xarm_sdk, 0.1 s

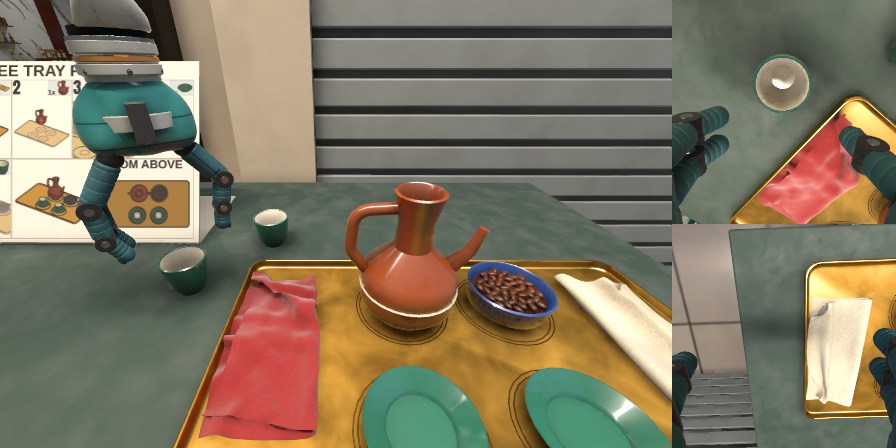R 299 -421 168, 0 0 -100, -1 100 0, 126, tips 0 -73 146, 12 72 147, -12 72 147. L 463 178 102, 0 0 -100, 58 -82 0, 81, tips 0 50 146, 12 -47 147, -12 -49 147. Base. Head 0 30. Camera 199 0 260, 87 0 -50, 0 -100 0
right.set_servo_cartesian([299.5, -420.6, 167.8, 179.8, 0.0, -179.3])
right.set_gripper_position(850)
right.move_thumb(0.0, -73.5, 145.6)
right.move_index(11.5, 71.7, 146.9)
right.move_middle(-11.5, 71.7, 146.7)
left.set_servo_cartesian([462.6, 177.6, 102.5, 180.0, 0.2, 35.1])
left.set_gripper_position(544)
left.move_thumb(0.0, 49.7, 145.8)
left.move_index(11.5, -47.3, 146.7)
left.move_middle(-11.5, -48.8, 146.6)
base.move(0.0, 0.0, 0.0)
head.move(0.0, 29.9)

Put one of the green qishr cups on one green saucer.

right.set_servo_cartesian([298.5, -423.6, 167.8, 179.8, 0.0, -180.3])
right.move_thumb(0.0, -73.9, 145.7)
right.move_index(11.5, 72.9, 147.0)
right.move_middle(-11.5, 72.9, 146.7)
left.set_servo_cartesian([476.7, 186.6, 102.5, 179.9, -0.1, 35.2])
left.set_gripper_position(550)
left.move_thumb(0.0, 50.0, 145.8)
left.move_index(11.5, -49.3, 146.7)
left.move_middle(-11.5, -49.2, 146.7)
base.move(0.1, 0.1, 0.0)
head.move(0.0, 29.8)
